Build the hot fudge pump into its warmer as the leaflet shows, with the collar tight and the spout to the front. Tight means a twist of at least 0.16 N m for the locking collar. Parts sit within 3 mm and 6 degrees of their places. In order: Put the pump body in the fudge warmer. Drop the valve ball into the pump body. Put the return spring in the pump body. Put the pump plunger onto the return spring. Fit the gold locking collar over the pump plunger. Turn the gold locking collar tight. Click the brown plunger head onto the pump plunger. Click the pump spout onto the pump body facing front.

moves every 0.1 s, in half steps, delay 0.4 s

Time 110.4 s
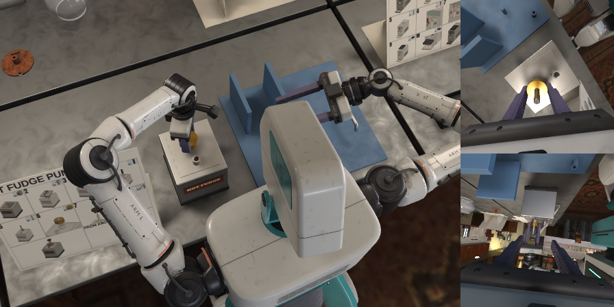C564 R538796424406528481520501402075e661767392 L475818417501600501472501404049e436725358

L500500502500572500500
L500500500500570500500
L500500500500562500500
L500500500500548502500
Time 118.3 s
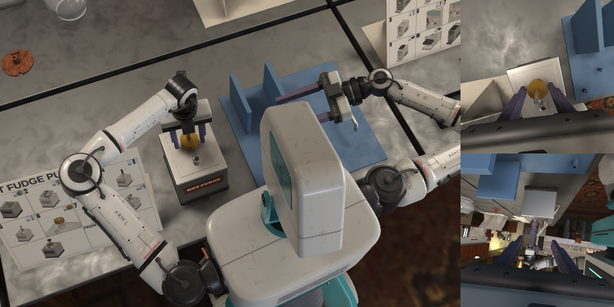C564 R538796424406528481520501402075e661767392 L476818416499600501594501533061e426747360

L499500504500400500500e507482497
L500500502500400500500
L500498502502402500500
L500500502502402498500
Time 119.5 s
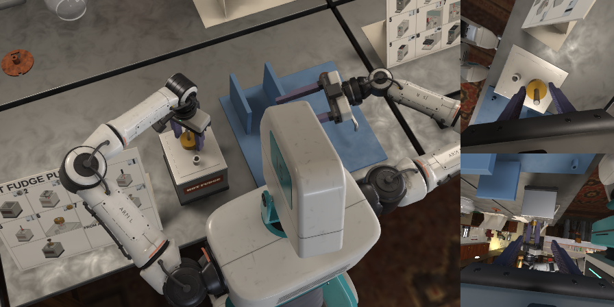C564 R538796424406528481520501402075e661767392 L476818417500600500412500547061e430737359

L498500500500400500500
L498500500500402500500e515474495
L498500498500402500500
L500500498500402500500
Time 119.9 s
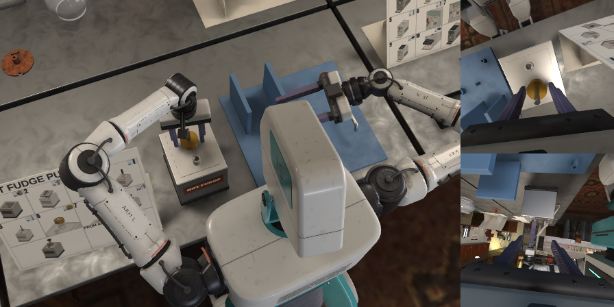C564 R538796424406528481520501402075e661766392 L476818417500600500407500463061e432731359

L500498498500402498500
L498498498500400500500
L498500498500400500500
L500500498500404500500e527470495
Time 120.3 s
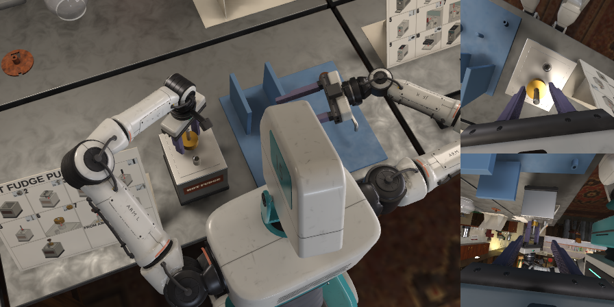C564 R538796424406528481520501402075e661767392 L475818417500600500450500413061e435727358

L502500500500418500500
L502500500500438500500
L500500500500466500500
hold
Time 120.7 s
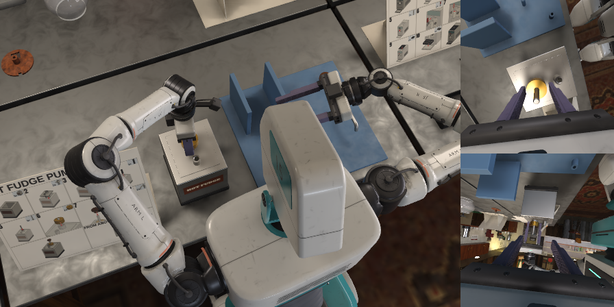C564 R538796424406528481520501402075e661767392 L475818416501600501524501403061e439722357

hold
L500500500500500500496
hold
L500500500500500500496
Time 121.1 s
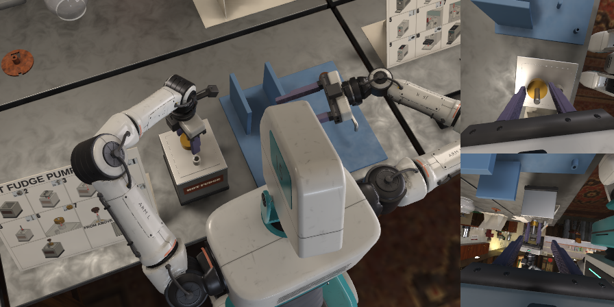C564 R538796424406528481520501402075e661767392 L475818416500600501559501419061e443718357

hold
L500500500500502500496
hold
L500500500500500500496
L500500500500500500496
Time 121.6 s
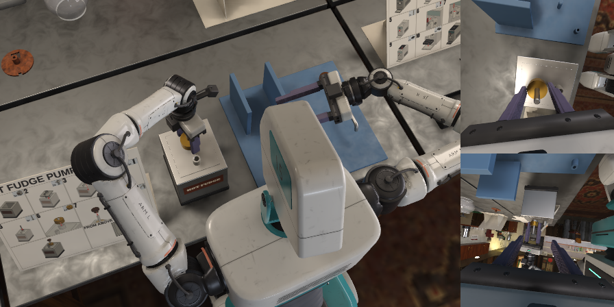C564 R538796424406528481520501402075e661767392 L475818416500600501559501420057e443718357

hold
L500500500500500500496
L500500500500500500496
hold
L500500500500500500496
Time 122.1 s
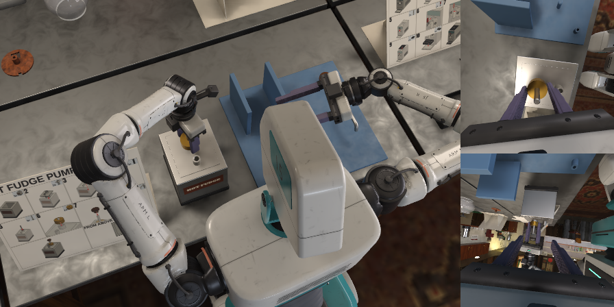C564 R538796424406528481520501402075e661767392 L475818416500600501559501419053e443718357

hold
L500500500500500500505
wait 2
L500500500500518500500
L500502500500540500500
L500502500500556500500
L498502500500568500500
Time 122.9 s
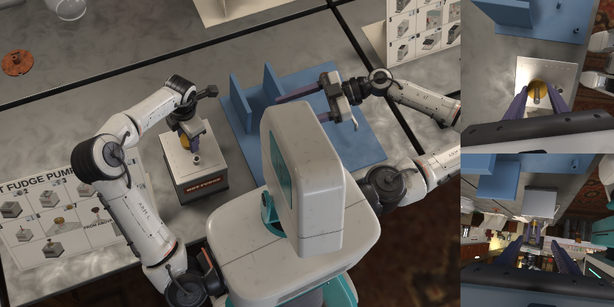C564 R538796424406528481520501402075e661767392 L475818416500600501559501419050e443718357

L498502500500572500500
L500502500500574500500
L500502500500574500500
L500502500500574500500
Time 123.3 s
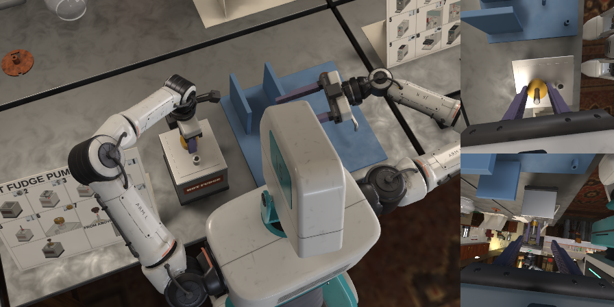C564 R538796424406528481520501402075e661767392 L475818417500600501535501406050e441720357

L500502500500574500500
L500502500500572500500
L500502500500572500500
L500502498500574502500e493512503
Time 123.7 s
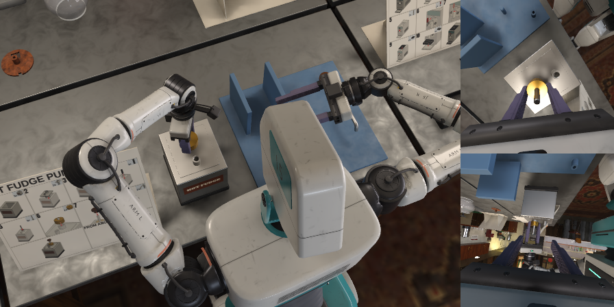C564 R538796424406528481520501402075e661767392 L475818417501600501472501404050e436726358

L500502498500574502500
L502502498500572500500
L502502498500560500500
L500502498500546500500
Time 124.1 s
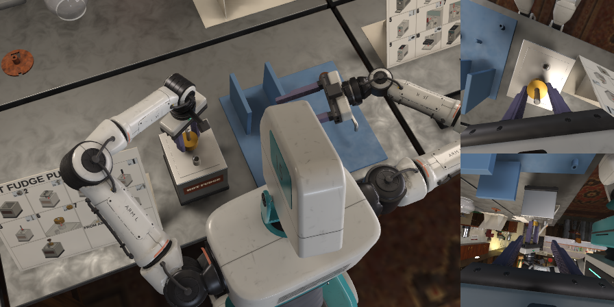C564 R538796424406528481520501402075e661767392 L476818417501600500425501434050e433730358

L500502498500526500500
hold
hold
L500500498498504500500
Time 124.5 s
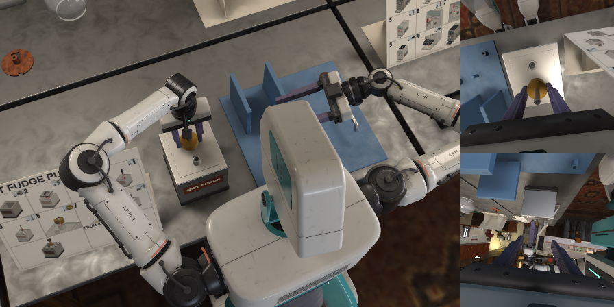C564 R538796424406528481520501402075e661767392 L476818417500600500402500478050e431733359

L500500498498508500500
L498500498500510500500
L498500500500510500500
L498500500500510500500
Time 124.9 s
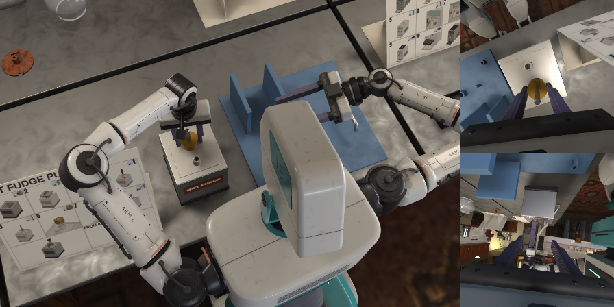C564 R538796424406528481520501402075e661767392 L476818417500600501401500486050e431733359

L498500500500510500500
hold
hold
L500500500500520500500
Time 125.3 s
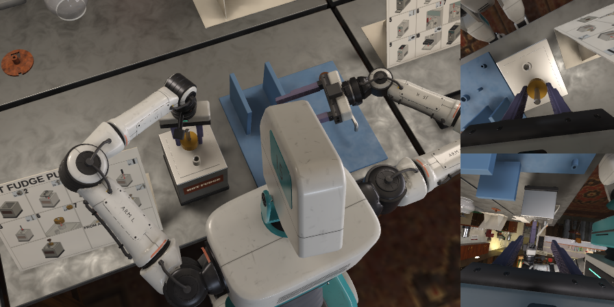C564 R538796424406528481520501402075e661767392 L476819417501600500400501494050e431734359

L500500500500542500500
L500500500500560500500e500506502
L500500500500572502500
L500500500500576502500
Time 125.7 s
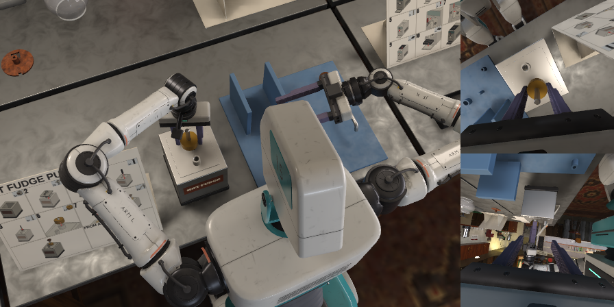C564 R538796424406528481520501402075e661767392 L476819417501600500400501500050e431735359

L498500500500578500500
L498500500500578500500
L498500500500576500500
L498500500500578500500e496508501
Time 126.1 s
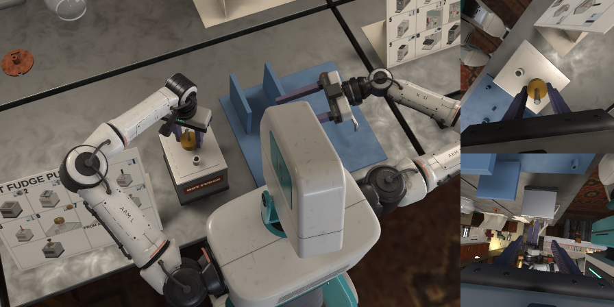C564 R538796424406528481520501402075e661767392 L477819417500600500409500541050e430736359

L498500500502576500500
L498500502502564500500
L498500502500548502500
L498500502500526502500
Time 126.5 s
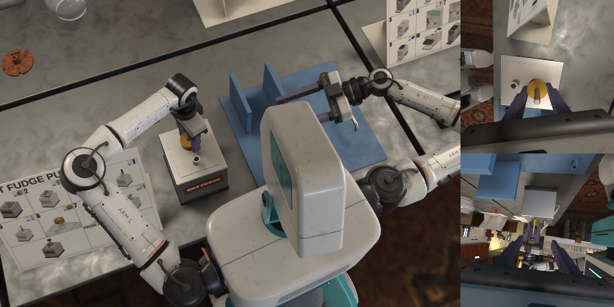C564 R538796424406528481520501402075e661767392 L477819417500600500454500589050e428740360

hold
hold
L498500502500520500500
L498500500500542500500
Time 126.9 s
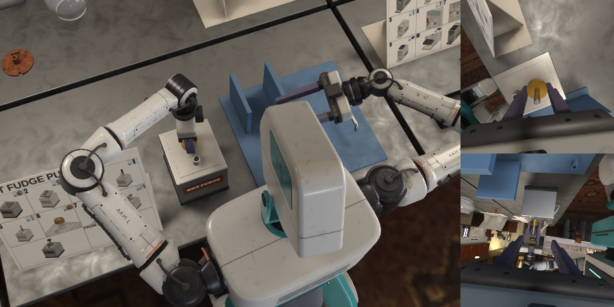C564 R538796424406528481520501402075e661767392 L477819416500600500494500600050e428742360

L498500500502556500500
L498500500502568500500
L496500497500574500500e496504499
L496500497500576500500
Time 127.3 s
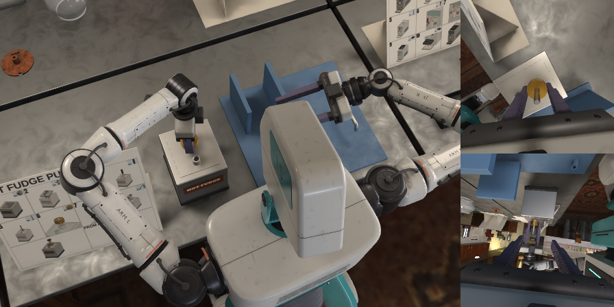C564 R538796424406528481520501402075e661767392 L477819416500600500505500600050e428742360

L496500499502576502500
L496498499502576502500
L496500499500576500500
L496500499500574500500
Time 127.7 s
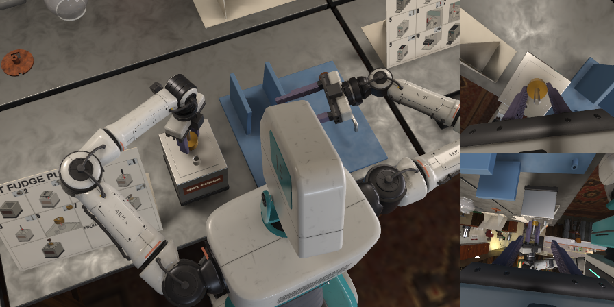C564 R538796424406528481520501402075e661766392 L477819416500600500552500585050e427744360

L496500499500574500500
L498498502500576500500e500502500
L498498502500576502500
L498498502502572500500
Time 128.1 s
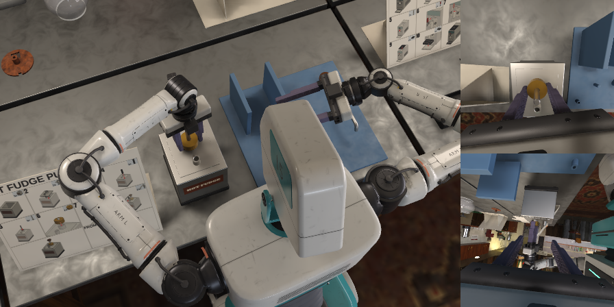C564 R538796424406528481520501402075e661766392 L476819416500600501591500542050e426747360

L498498500502562500500
L498500500500548502500
L498500500500526502500
L500500500500508500500
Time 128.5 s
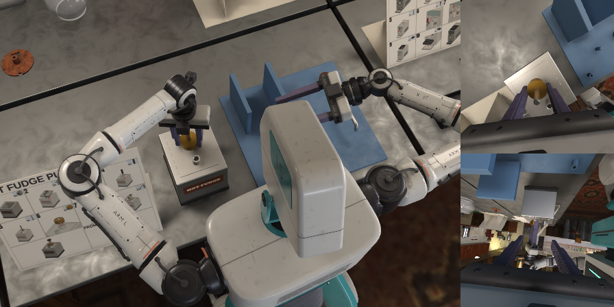C564 R538796424406528481520501402075e661766392 L476819416500600501598500478050e425749360

hold
hold
L500500500500500500515
L500500500500500500511
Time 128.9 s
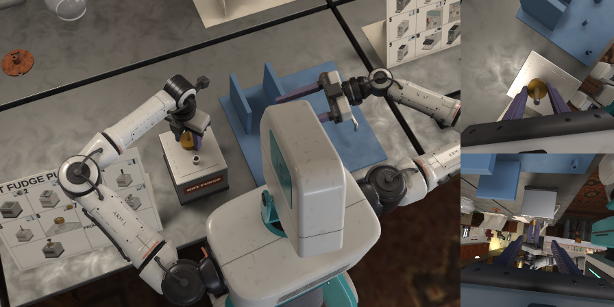C564 R538796424406528481520501402075e661766392 L475819416500600501587500451050e425750360

hold
hold
hold
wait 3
L500500500500474500500
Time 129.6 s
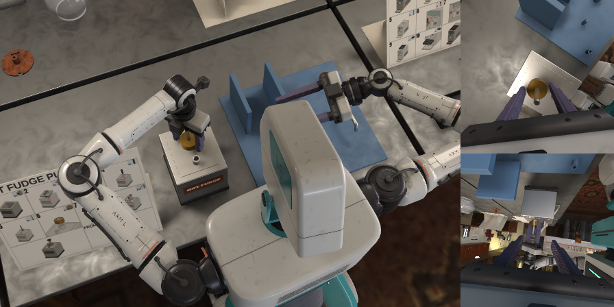C564 R538796424406528481520501402075e661766392 L475819416500600501587500450061e425750360

L500500500500446500500
L502500500500424500500e504486499
L502500500500410500500
L502500500500402500500
L502500500500400500500
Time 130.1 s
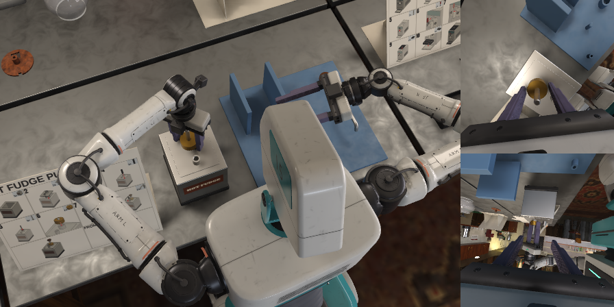C564 R538796424406528481520501402075e661766392 L475819416500600501595500469061e425750360

L502500500500402500500
L502500500500402498500e504482499
L502500502500400498500
L502500502500400500500
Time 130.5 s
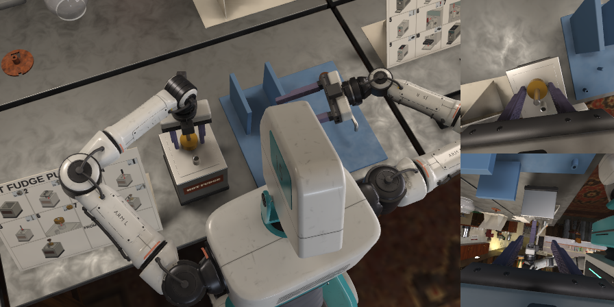C564 R538796424406528481520501402075e661767392 L476819416499600501595501532061e426747360

L500500502500402500500
L500500502500402500500
L500500502500400498500e505482497
L500500500500400498500
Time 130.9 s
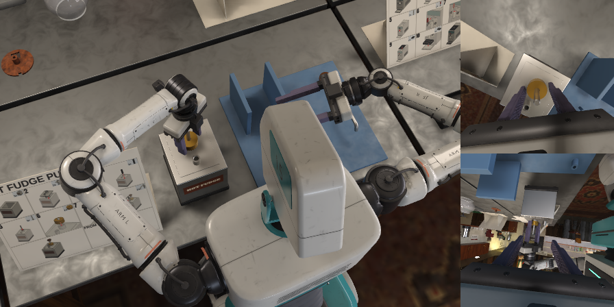C564 R538796424406528481520501402075e661766392 L476819416499600500537500593061e427744361

L498498500500402500500
L498498500500402500500
L498500500500400500500
L500500500500400500500e511478496
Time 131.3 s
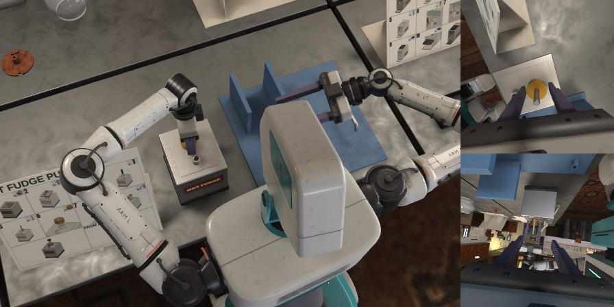C564 R538796424406528481520501402075e661766392 L477819417500600500462500592061e428740360

L500498502500402500500
L498498502500402500500
L498500500500402500500
L498500498500400500500
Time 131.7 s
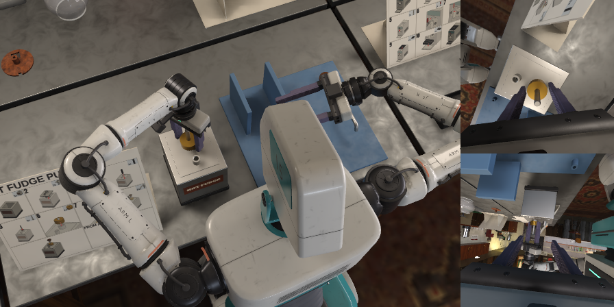C564 R538796424406528481520501402075e661767392 L476819417500600500408500540061e430737360

L500500498500400500500e513474496
L498500500500402500500
L500500500500402500500
L500500498500402500500
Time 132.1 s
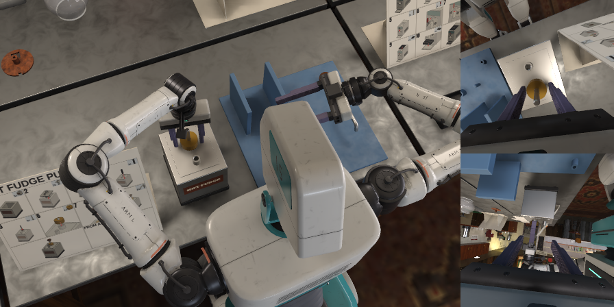C564 R538796424406528481520501402075e661767392 L476819417501600500403500474061e431734359

L498500498500400500500
L500500498500400500500e521470496
L500498498500402500500
L500498498500404500500
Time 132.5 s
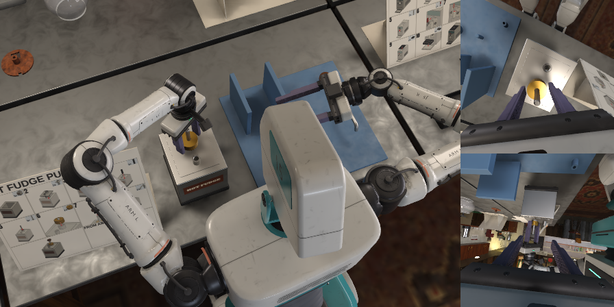C564 R538796424406528481520501402075e661767392 L475819417501600500457500410061e435727358

L500500500500418500500
L500500500500438500500
L500498500500466500500
hold
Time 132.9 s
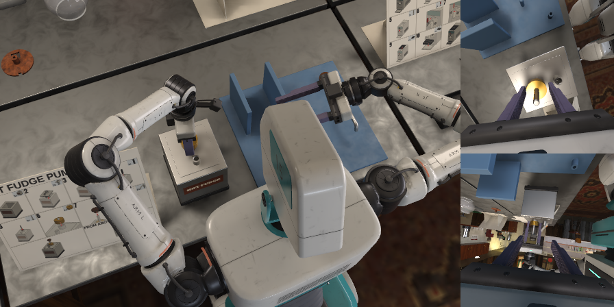C564 R538796424406528481520501402075e661766392 L475819416500600501531501405061e440721357

hold
L500500500500500500500
hold
hold
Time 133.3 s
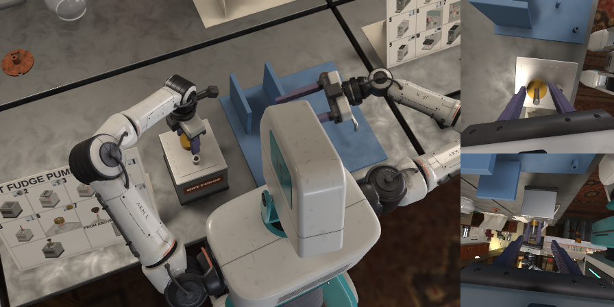C564 R538796424406528481520501402075e661766392 L475818416500600501558501418061e442719357

L500500500500500500496
hold
L500500500500502500496
hold
L500502500500500500496
hold
L500500500500500500496
hold
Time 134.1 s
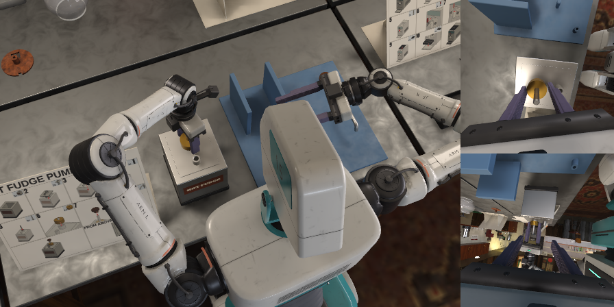C564 R538796424406528481520501402075e661766392 L475818416500600501557501418057e442719357

L500500500500500500496
hold
L500500500500500500496
L500500500500500500496
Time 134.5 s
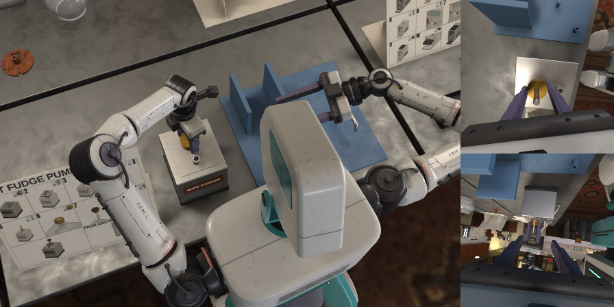C564 R538796424406528481520501402075e661766392 L475819416500600501557501418053e442719357

hold
L500500500500500500496
hold
L500500500500500500505
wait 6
L500500500500514500500
L500502500500528500500
L500502500500532500500
L500500500500534500500
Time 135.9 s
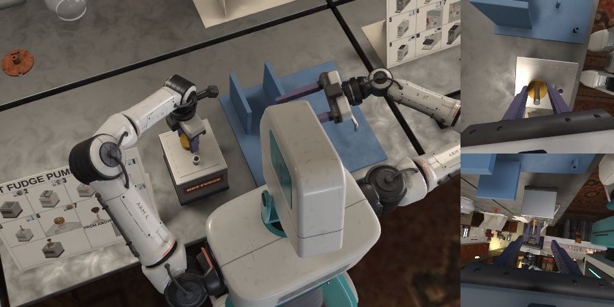C564 R538796424406528481520501402075e661766392 L475819417500600501557501418050e442719357

L500500500500534500500
L498500500500530500500
L498500500500518500500
hold
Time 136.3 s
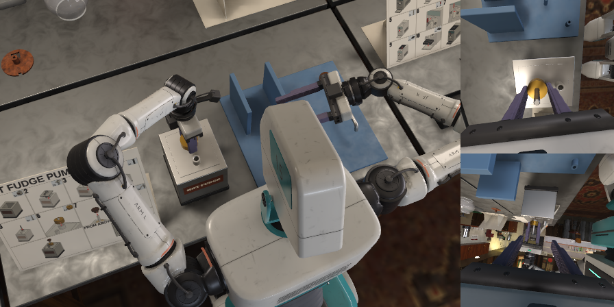C564 R538796424406528481520501402075e661766392 L475819417500600501540501408050e441721357

hold
L498500500500518500500
L498500500500538500500
L500500500500554500500
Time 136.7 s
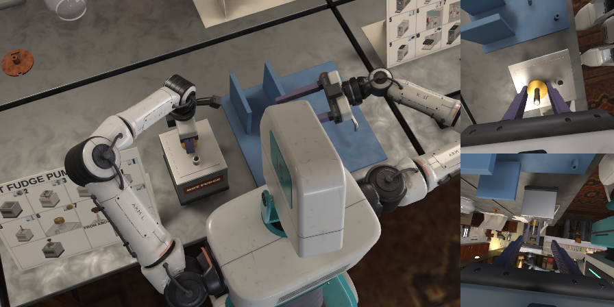C564 R538796424406528481520501402075e661766392 L475819417501600501523501403050e439722357

L500502500500566502500
L500502500500570502500
L500502500500570500500
L500502500500570500500
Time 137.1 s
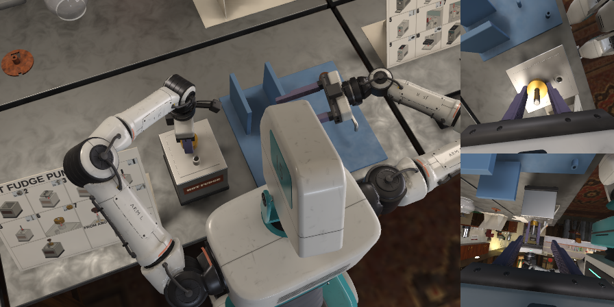C564 R538796424406528481520501402075e661766392 L475819417501600501503501400050e438723357

L500502502500570500500
L502502500500570500500e495512503
L502500500500570500500
L500500500500572500500
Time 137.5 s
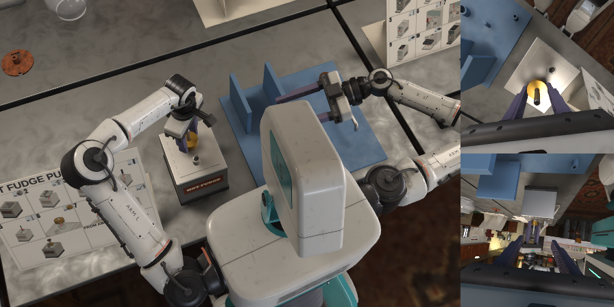C564 R538796424406528481520501402075e661766392 L476819417501600501451501413050e435727358

L498500500500570500500
L498502500500560502500
L498502498500546502500
L498502498500528500500
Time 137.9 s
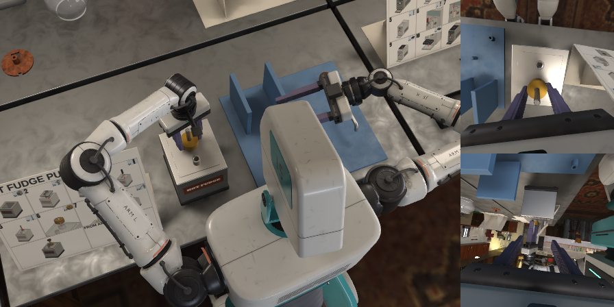C564 R538796424406528481520501402075e661767392 L476819418501600500414501449050e433731359

hold
hold
L498502498498504502500
L498502498498508502500
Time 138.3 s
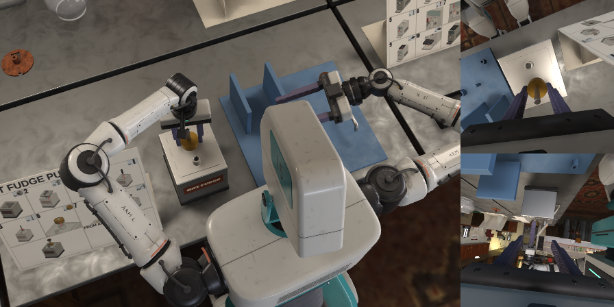C564 R538796424406528481520501402075e661767392 L476819418500600501401501489050e431734359

L498502500500510500500
L498500500500510500500
L498500500500512500500
L498502498500512500500
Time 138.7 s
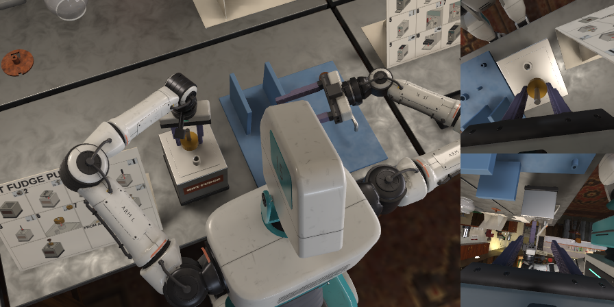C564 R538796424406528481520501402075e661767392 L476819418500600500400500492049e431734359

hold
hold
L498502498500502500504
hold
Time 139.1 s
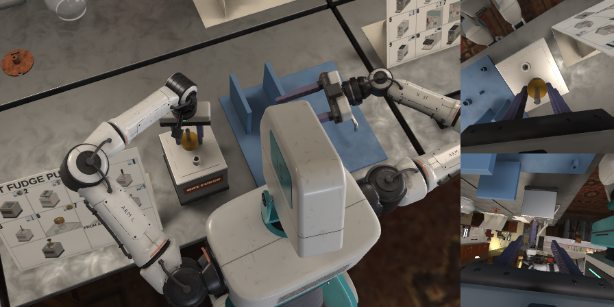C564 R538796424406528481520501402075e661767392 L476819418500600500400500499050e431735360

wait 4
L498502498500504500500
L496502497500508500500
L496502497498510500500
L496502499498510500500
L496502499500510500500
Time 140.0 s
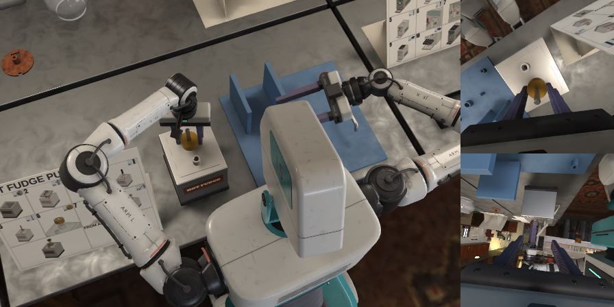C564 R538796424406528481520501402075e661767392 L476819418500600500400500501050e431735359

L496502499500510502500
L496502497
L496502497500502500500
hold
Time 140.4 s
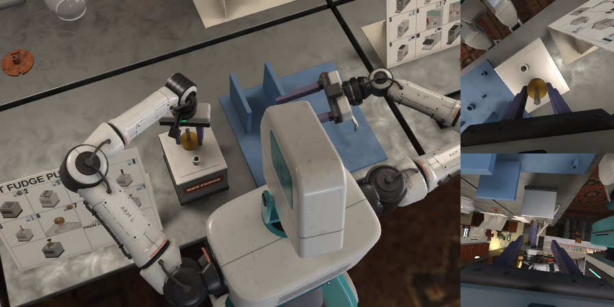C564 R538796424406528481520501402075e661767392 L477819418501600500400501507050e431736360

hold
L496502497500500500490
hold
hold
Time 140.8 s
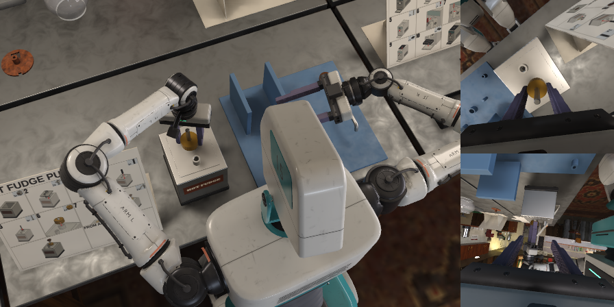C564 R538796424406528481520501402075e661767392 L477819418500600500401500511050e430736360

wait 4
L496502497498506502500
L496502497498512502500
L496502497500516500500
L496502499500516500500
L498502500500514500500
L498502500500514500500
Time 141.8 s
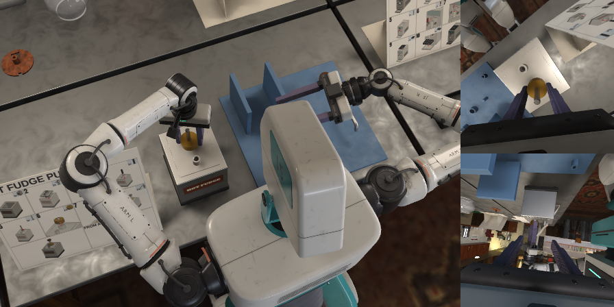C564 R538796424406528481520501402075e661767392 L477819418500600500401500513050e430736360

hold
hold
L496502499500502500514
hold
